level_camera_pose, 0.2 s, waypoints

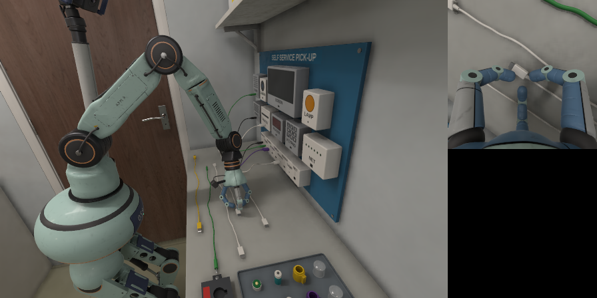R 5 526 608, 6 93 -36, -14 36 92, 26, tips 0 -21 132, 18 11 132, -18 10 133. Base. Camera 539, -4 42 91, 100 9 0
R501631402506593464486536592026t500500500i500500500m500500500 B500500500

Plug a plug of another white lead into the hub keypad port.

R501633402506593464486536592026
